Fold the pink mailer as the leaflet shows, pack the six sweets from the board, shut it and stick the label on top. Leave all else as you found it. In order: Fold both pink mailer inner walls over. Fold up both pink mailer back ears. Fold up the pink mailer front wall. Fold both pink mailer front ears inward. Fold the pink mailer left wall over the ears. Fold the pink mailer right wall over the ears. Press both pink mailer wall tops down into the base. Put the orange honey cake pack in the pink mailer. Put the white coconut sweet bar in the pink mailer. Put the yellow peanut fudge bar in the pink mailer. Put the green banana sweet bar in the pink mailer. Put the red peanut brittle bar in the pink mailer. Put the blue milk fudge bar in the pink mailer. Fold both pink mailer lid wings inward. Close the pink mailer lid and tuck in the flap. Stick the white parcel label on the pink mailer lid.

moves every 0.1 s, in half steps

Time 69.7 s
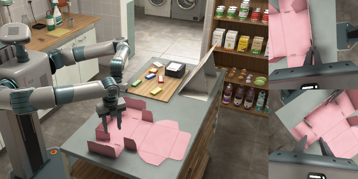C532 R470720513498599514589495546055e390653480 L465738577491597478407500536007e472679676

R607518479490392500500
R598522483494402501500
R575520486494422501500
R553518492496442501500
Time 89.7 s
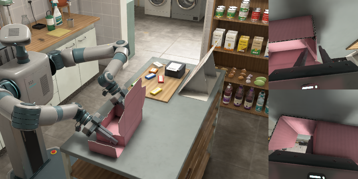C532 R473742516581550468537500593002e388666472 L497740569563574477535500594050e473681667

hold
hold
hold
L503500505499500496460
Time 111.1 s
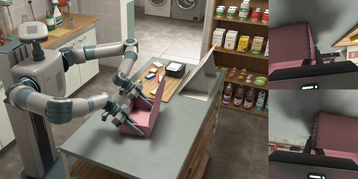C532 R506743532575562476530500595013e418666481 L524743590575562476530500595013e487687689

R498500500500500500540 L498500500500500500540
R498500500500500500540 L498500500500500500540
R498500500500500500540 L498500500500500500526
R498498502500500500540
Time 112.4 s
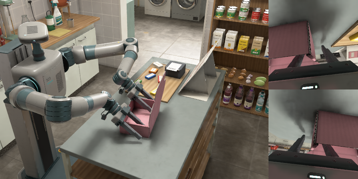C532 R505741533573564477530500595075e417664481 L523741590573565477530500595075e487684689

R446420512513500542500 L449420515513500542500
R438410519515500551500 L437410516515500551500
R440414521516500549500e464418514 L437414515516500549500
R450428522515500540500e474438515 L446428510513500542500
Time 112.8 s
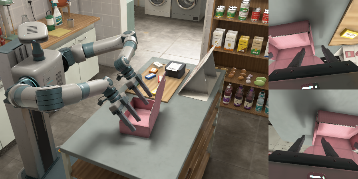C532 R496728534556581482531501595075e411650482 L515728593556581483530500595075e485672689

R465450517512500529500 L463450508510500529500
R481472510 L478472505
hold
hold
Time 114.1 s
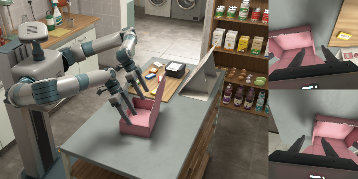C532 R492722536545588486530500595075e408645483 L510722594545588486530500595075e484666688

R498468502e502474500 L498470500e500470500
R498452502e502458500 L498452502e500454500
R498436502e502448500 L498436502e500444500
R498430502e502442500 L498430502e500440500
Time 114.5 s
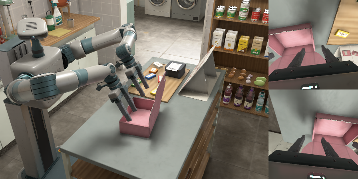C532 R492715536545588486530500595075e408639483 L510715594545588486530500595075e483660688

R498430500e502440500 L498430502e500440498
R498436500e502442500 L498436502e500442498
R498440500e502444500 L498440500e500444498
R498442502e504448501 L498442500e500446498
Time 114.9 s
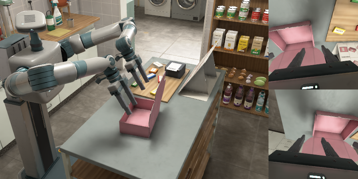C532 R492705536545588486531500595075e408629483 L510705594545588486530500595075e483650688

R498442502e504448501 L498444500e500448498
R498444502e504450501 L498446502e502450498
R498446502e504450501 L498446502e502450498
R498444500e504448501 L498444502e502450498
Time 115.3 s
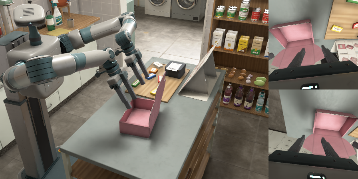C532 R492696536545588486530500595075e408621483 L510696594545588486530500595075e483641688

R498446500e504448501 L498444502e502448498
R498452500e506452499 L498452500e502452498
R498466502e506464499 L498466500e502464498
R498482502
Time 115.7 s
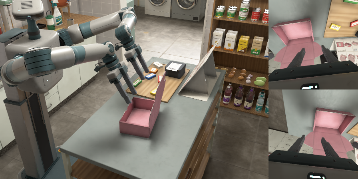C532 R492689536545588486530500595075e408613483 L510690594545588486530500595075e483633688

hold
L498496502
hold
hold
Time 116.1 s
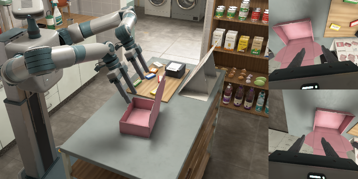C532 R492689536545588486530500595075e408611483 L510689594545588486530500595075e483632688

hold
hold
R489504483 L502500517
R482512463502500502500 L506506538
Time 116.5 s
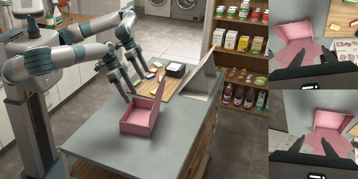C532 R492689535545588486531500595075e408611483 L511689595545588486530500595075e483632688

R465526428501498506500 L514516575
R449536398502498509500 L521526607498498502500
R433548368504498511500e412552410 L527534643497490505500
R426556348505498513500e393558404 L529540671493480511500
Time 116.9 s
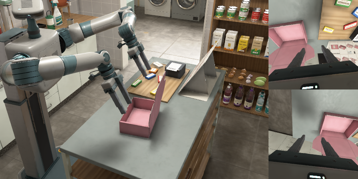C532 R485695519541590488530500596075e399617472 L514693611544589486528501596075e481637703

R425558344505498513500 L527544689490464518500
R431556353503498513500 L525546696486450524500
R445546381502500511500 L525546698483434531500e428544629
R460534413500500508500 L525546696482424535500e427536613
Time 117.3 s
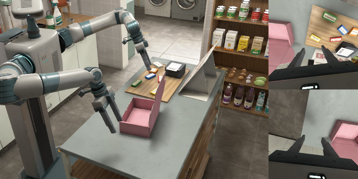C532 R475704497535593490528499596075e382627459 L519701642535593490500511599075e470645727

R477518450 L523548696483416537500
L523548696486414536500
L524548694490410537500
L524548692494410536500
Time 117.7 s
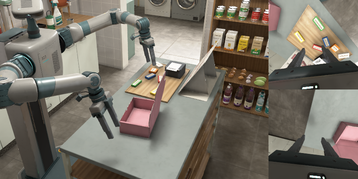C532 R473705493534594490528500596075e378629457 L523708672519598495453514587075e459650742

L523548688497412532500
L521550679500416529500e473514527
L515554653503428525500e481516518
L511554622504442519500e492514508
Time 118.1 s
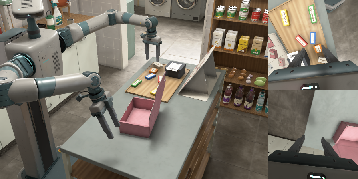C532 R473705493533594490529500596075e378629457 L526716697505600498421505561075e453654748

L505552579503462513500e500516502
L502544546503478507500
L499530520
hold
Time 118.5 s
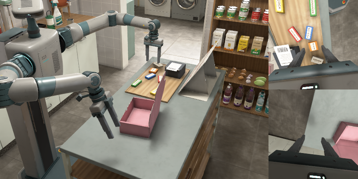C532 R473705493533594490529500596075e378629457 L527724707499600500412500547075e453656749

hold
hold
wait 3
L497494497
hold
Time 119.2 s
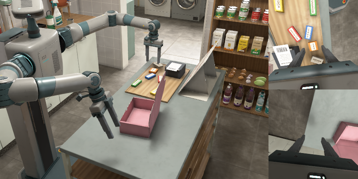C532 R473705493533594490529500596075e378629457 L527724707499600500412500547075e452656749

hold
L498496498
hold
hold
L501498504500496500506
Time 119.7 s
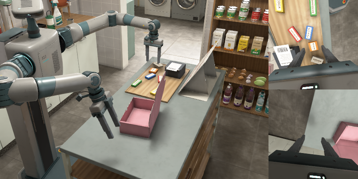C532 R473705493533594490529500596075e378629457 L527724707500600500412500547075e453656749

L504500509500492500500
L507500514500488500500
L509500516500488500500
hold
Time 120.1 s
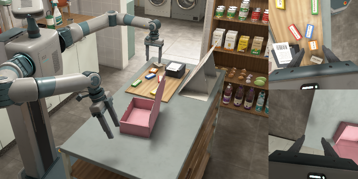C532 R473705493533594490529500596075e378629457 L529724709499600500409499542081e453656748

L503498507
hold
hold
hold
L497508497
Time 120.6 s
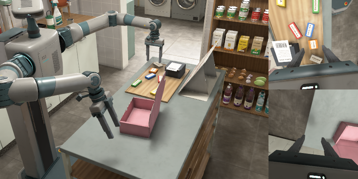C532 R473705493533594490529500596075e378629457 L529724710499600500409499541081e453656748

L497522495500500498500
L497546495
L498564498
L498576500
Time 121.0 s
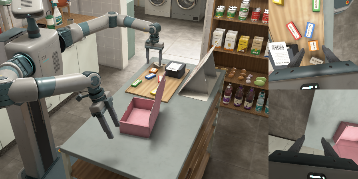C532 R473705493533594490529500596075e378629457 L529732709500600500409500541081e453658748

L498578498
L498568500
L496552499
L496534499
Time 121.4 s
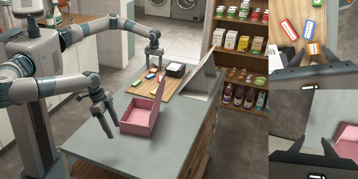C532 R473705493533594490529500596075e378629457 L529742709500600500409500541081e454662748

L495520497
hold
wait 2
L498498500
hold
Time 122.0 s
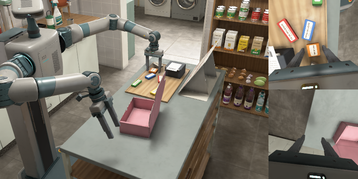C532 R473705493533594490529500596075e378629457 L529744709500600500409500541081e454663748

hold
L498498500500500500466
hold
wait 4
L498494500500500500490
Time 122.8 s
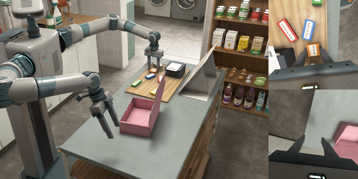C532 R473705493533594490529500596075e378629457 L529744709500600500409500541054e454663748

L498486500
L496468499
Re502500500 L496444499e500478500
L496420499
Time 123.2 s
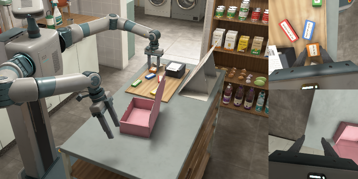C532 R473705493533594490529500596075e378629457 L529742709500600500409500541054e453662748

L498400500
L498396502
L498400502
L496422501
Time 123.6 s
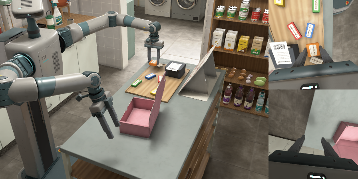C532 R473705493533594490529500596075e378629457 L529726709500600500409500541054e453657749

L496450501
hold
L498490500
hold
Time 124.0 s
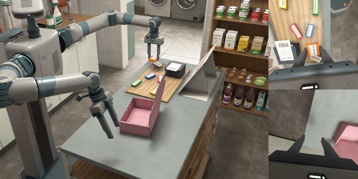C532 R473705493533594490529500596075e378629457 L529720709500600500409500541054e453655749

hold
hold
L495490487502504498500
L493486470502510500500
L486480435500524500500
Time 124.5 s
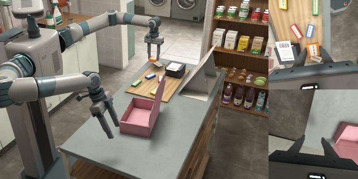C532 R473705493533594490529500596075e378629457 L528719708500600501409500542054e453655748

L481480403500538500500
L474484363500552500500e543484456
L468490335500564500500
L464492314500572500500
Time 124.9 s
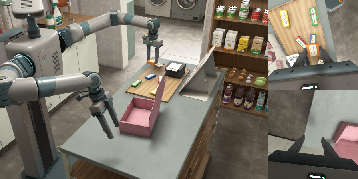C532 R473705493533594490529500596075e378629457 L526717690500600501422500563054e459653743

L462492305500576502500
L463494301500578502500e579486397
L463494301500578502500e579486385
L463496303498578500500e578484372
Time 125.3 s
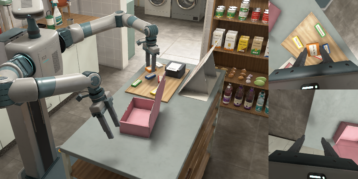C532 R473705493533594490529500596075e378629457 L520717659500600501454499589054e470651728

L462496307498576500500
L462496307498574500500
L463496309500570502500
L464498307500564502500
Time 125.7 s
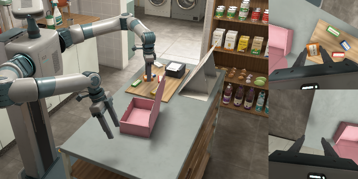C532 R473705492533594490529500596075e378629457 L516716632500600501489499599054e481649707

L466500306500558500500e547498328
L466500304498548500500e536498324
L466500304498538500500e524498321
L466504308498526500500e512504320
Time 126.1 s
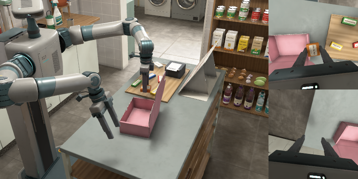C532 R473706492533594490529500596075e378629457 L510716598499600502522499598054e488649679

R498498502 L467508318498516498500e501506324
L468526341498508498500
L472544371
L477570411
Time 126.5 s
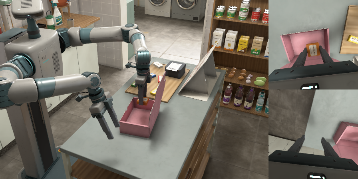C532 R473706492533594490529500596075e378629457 L506719573500600502529498596054e488650654

L485592447
L490604479
L495604495
L495588503
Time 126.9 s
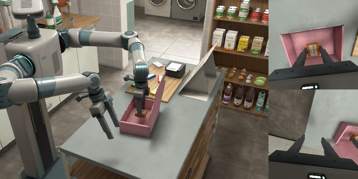C532 R473706492534594490529500596075e378629457 L504735564500600501529499596054e487659647

L495570503
L498546502
L498530502
hold
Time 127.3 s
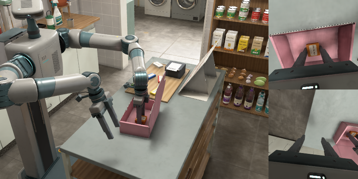C532 R473706492534594490529500596075e378629457 L503744564500600501529499596054e487665646

L497506503
hold
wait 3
L499498504
L501498506
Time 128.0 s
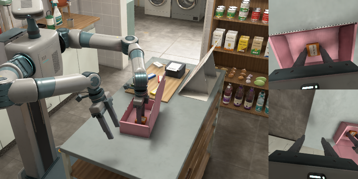C532 R473706492534594490529500596075e378629457 L503746564500600501529499596054e487665647

hold
L499498506
hold
hold
hold
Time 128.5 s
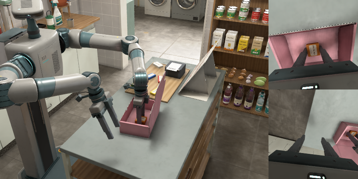C532 R473706492534594490529500596075e378629457 L503746564500600501529499596054e487665647

L500498502500500500515
hold
hold
hold
L497496503
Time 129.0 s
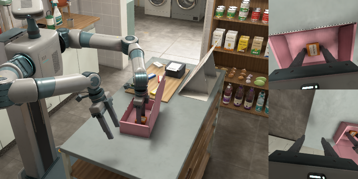C532 R473706492534594490529500596075e378629457 L503746564500600501529499596069e487666647

L497486503
L499468504
L500440502
L497416503
